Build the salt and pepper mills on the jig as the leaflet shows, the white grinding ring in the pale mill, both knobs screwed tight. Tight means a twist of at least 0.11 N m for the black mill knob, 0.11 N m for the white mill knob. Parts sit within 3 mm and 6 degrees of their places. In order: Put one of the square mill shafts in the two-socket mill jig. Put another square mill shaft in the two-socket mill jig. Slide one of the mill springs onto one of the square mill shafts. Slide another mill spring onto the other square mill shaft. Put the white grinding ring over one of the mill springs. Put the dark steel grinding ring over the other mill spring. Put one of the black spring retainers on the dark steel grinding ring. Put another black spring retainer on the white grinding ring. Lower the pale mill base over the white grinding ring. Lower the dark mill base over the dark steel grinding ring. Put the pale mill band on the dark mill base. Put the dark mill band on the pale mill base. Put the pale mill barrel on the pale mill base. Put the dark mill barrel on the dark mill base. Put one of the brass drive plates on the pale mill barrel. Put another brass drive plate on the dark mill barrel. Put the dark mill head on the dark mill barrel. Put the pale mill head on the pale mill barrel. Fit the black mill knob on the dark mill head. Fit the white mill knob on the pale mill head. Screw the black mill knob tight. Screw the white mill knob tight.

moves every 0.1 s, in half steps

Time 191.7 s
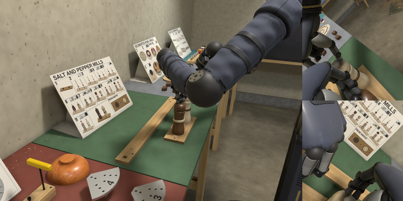C523 R543600518500600500407500536018t514530624i523562626m505563625r490543556l478542551e625579558 L532601490500600499446499416018t515471624i525438626m506438625r490458556l478458551e535553395

R502500500500404500500t501495500i500505500r500497504l500499503 L502500500500404500500i499494500r500503503l500501503
R504500503498400500500t501497500m501503500r500498506l501497504 L502500500500398500500r500502506l501502505e551528463
R502500502498396500500l501499505 L502500502502396502500r500501504l500501503
R502500500498392500500r500500503 L502500502502394502500r500500503l500500503
R500500500498392500500r500500502l500500503 L500498500500392502500r500500502l500500502
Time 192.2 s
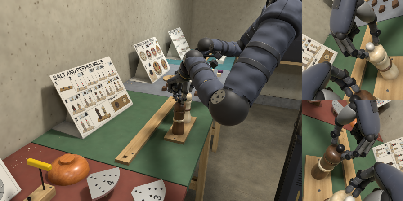C523 R543600518500600501416501445027t515526624i523567626m506568625r490540562l479539557e623563583 L532601490500600500536500407028t515475624i524432626m506432625r490460562l478460556e549562388

R500500502498394500500r500500502 L498498500500390502500r500500502
R499500504498394498500r500500502l500500502e437458516 L498500502500390502500r500500502l501500501
R500498502496398497500r500500502 L500500500500396500500r500500502l501500501
R500498500496432499500 L502500500498430502500
R500498498498472500500r500500501 L502500500498472502500r500500501l500501501
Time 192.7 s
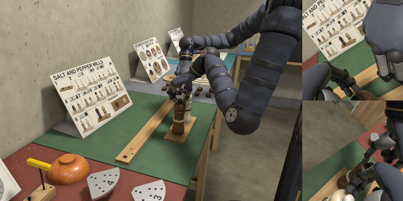C523 R543600519499600500490500401027t515525624i523567626m506568625r490540566l479539559e608553587 L532600491500600501596500471028t514475624i524432626m506432625r490460565l479460558e567579407

hold
R500500498
hold
L500500500
R500502502
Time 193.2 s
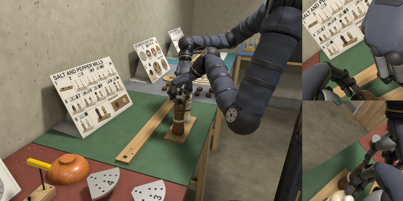C523 R543600518500600500491500400027t515525624i523567626m506568625r490540566l479539559e607553586 L532600490500600500596500472028t514475624i524432626m506432625r490460566l478461559e567580408

R502502502
R502502500
hold
hold
Rt500503500i500496500m500497500 Lt501496500i500504500m500503500
Rt500505500i500494500m500495500 Lt501495500i500506500m500505500
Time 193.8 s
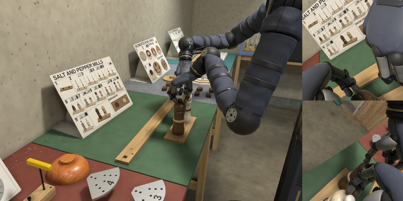C523 R543600518500600500491500400026t515526624i523567626m506567625r490540566l479539559e607553586 L532600490500600500596500472026t515474624i524433626m506433625r490460566l478461559e567580408

Rt500505500i500494500m500495500 Lt500495500i500506500m500505500
Rt500504500i500494500m500495500 Lt500496500i500506500m500505500
Rt500504500i500494500m500495500 Lt500496500i500506500m500505500
Rt500499500i500499500m500495500 Lt500501500i500502500m500505500
R500500500500504500500m500495500 L500500500500504500500t500501500i500501499m500505500
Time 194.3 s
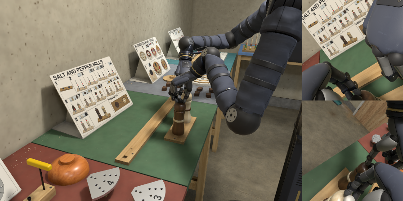C523 R543600518500600500491500400015t515530625i524559626m506559626r490540566l479539559e607553586 L532600490500600500596500472015t515470625i524440626m506440626r490460566l478461559e567580408

R500500502500540500500t500507498i500495498m500499499 L500502500500540500500t500495499i500504499m500501499
R500502502500580500500t501514497i499493498m500498498r500500498l500500498 L500502500498582500500t501488497i499506498m500502498r500499499l501500499
R502500498500598500500t501514496i499493498m499497498r500500497l501500497 L500500498500602500500t501483495i498509497m500503497r500500497l501500497
R503500496500602500500t503514496i498492497m499494497r500500497 L500498498502606498500t501484495i498510497m500505498
R498500498500604502500t504514496i498491497m499493497r500500497l501501497e551554463 L500498500500606498500r500500497l501500497
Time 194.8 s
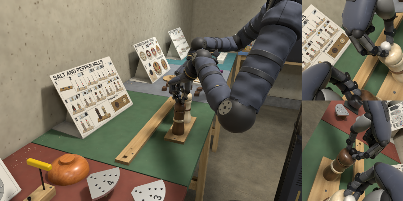C523 R543601518501600500431501428011t513533624i524558626m506559625r490540563l479539557e619558587 L532601490500600499556499417011t516467624i524441626m506442624r490460563l479461557e554568392

R498500500500606502500t505513496m500493497r500500497 L498498500500608498500t501486496r500500497
R500498500502608502500r500500497l500500498 L498498500502606498500l500500498
R500498500502606500500m500495498r500500497l500500498 L498498500502604498500r500500497l500500498
R498500500502606500500 L498498500502606498500
R498498500502606500500i498490497r500501497l500501498 L498498500502606498500r500499497l500499498
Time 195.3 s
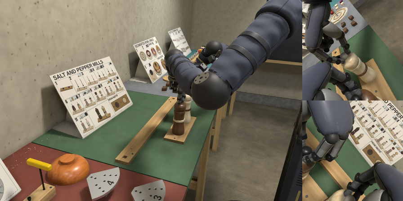C523 R543601519500600499402500518011t514533624i524558626m506558625r490540559l479540553e626576566 L532601490499600499462499408011t516467624i524441626m506442625r490460559l479461554e536552392

R500498498502578500500e479532416 L500498502502576498500
R502498498502534500500 L502498502500534498500
Rr499501499l500501499 L502498500i498510496r500499499l500499499
Rt504509498i498492497m500497499
Rr500501499
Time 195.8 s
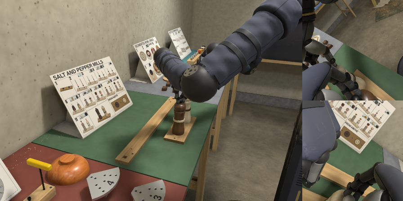C523 R543600519499600500414500550011t514533624i525558626m506558625r490542556l478542551e623580555 L532601490500600500433500426011t516467624i525442626m506442625r490459557l478459552e532551398

Rr500502499 L500498500m500504498r499499499l500499499
hold
R498498498
hold
hold
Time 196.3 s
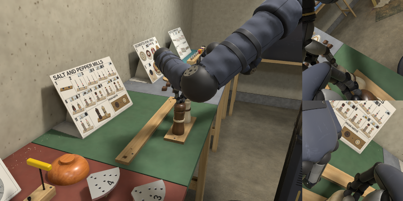C523 R543600518500600500414500550011t514532624i524558626m506558625r490543556l478542551e623580555 L532601490500600500433500426011t516467624i525442626m506442625r490458556l478458551e532551398

R502498498500498500500i498493498 L500498500500498500500t500487496i497509497r500499500
R502498498500496500500t502504499i499497499m500499499 L500500500500496500500t500494499i499504499m500502500
R500498500500496500500t500499500i500501500m500501500 L500500500500494500500t500501500i501500500m500499500r500501500
R500500500500488500500t500498500i500501500m500502500 L502498498500488500500t500502500i500499500m500498500r500501500
R500500502500456500500t500497500i500502500m500503500 L502500498500456500500t500503500i500497500m500497500
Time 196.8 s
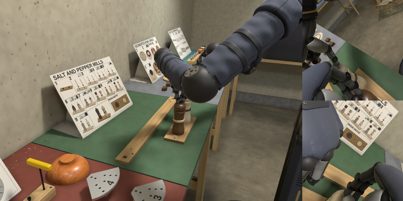C523 R543600518500600500411500546014t514530624i525560626m506559625r490543556l478542551e623579557 L532601490500600500437500422014t515470625i525441626m506441625r490459556l478458551e532551397

R500500500500422500500t500496500i500504500m500504500 L500502500500422500500t500503500i500496500m500496500
R502498500500406500500t500494500i500509499m500508500r500499502l500499501 L502500500500404500500t500506500i500491500m500492500r500500503l500501501e553528453
R504500501498400500500m500506500r500498506l500499503 L502498500500398500500t500503500i499493500m500494500r500501504l501502505e569552467
R502500502498396500500t501499500i499504500r500499504l500499504 L502500500500394502500i499496499r500501507l500502504
R500500502498394500500i499501500r500497504l501497504 L500500502500392502500l501502504
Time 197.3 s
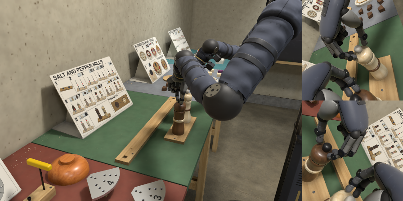C523 R543601518500600501407501463029t514524625i524568625m506567625r490542560l478541554e624566580 L532601490500600499518499402027t515475625i524432626m506433625r490460561l478460554e546560388

R500498502498394500500r500498504l501498503 L498500502502392502500r500500504l501502503
R500498502498396500500t500501500l501499503 L498500500500394502500l501501503
R500498502498396500500 L500500500500394502500r500500502
R498500500498396498500r500500502l500500502 L500500500498394502500
R498498498496428499500 L502500498498426500500r500500501l500500501
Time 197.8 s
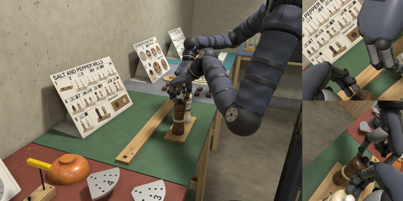C523 R543601518500600501478501403027t515526625i524568625m506567625r490539565l479539558e609552588 L532600490500600501592500461027t515474625i524432625m506433625r490460565l479462558e566579404

R500498498496470499500r500501501 L502500500498470500500
Rr500501501 Ll500499501
R500500498 L502500498
hold
hold
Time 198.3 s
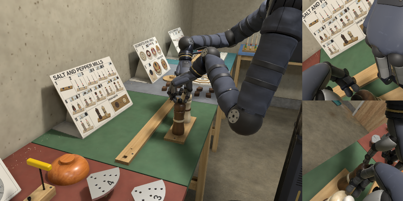C523 R543600518500600500491500400027t515526624i524568625m506567625r490540566l479539559e607551587 L532600490500600500596500473027t515474625i524432625m506433625r490460566l479461559e569581408

hold
R502502502
hold
hold
hold
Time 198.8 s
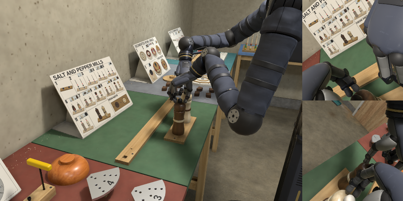C523 R543601518500600500491500400027t515526624i524568625m506567625r490540566l479539559e607551587 L532601490500600500596500473027t515474625i524432625m506433625r490460566l479461559e569581408

Rt500503500i500498500m500498500 Lt500496500i500501500m500502500
Rt500506500i500495500m500496500 Lt500494500i500504500m500505500
Rm500496500 Lt500494499
Rt500505500i500495500m500495500 Lt500494500i500504500m500505500
Rt500505500i500495500m500495500 Li500504500m500505500
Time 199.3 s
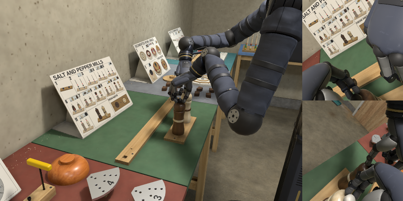C523 R543601518500600500491500400016t515532625i524562625m506562625r490540566l479539559e607551587 L532601490500600500596500473016t515468625i524436625m506438626r490460566l479461559e569581408

Rt500505500i500495500m500495500 Lt500501500i500504500m500505500
R500500500502502500500t500500499i500500499m500495500 L500500500500502500500i500504500m500500499
R500500500502534500500t501506498i499497499m500499499 L500502500500536500500i499505500m500499499
R500502500500574500500t501512496i499495498m500497498r500500497l500501498 L500502500500580500500i499505500
R500500498500594500500t502517495i499493498m500495497l501501497e569540495 L500500498500602500500t500494499i499501500m500503500
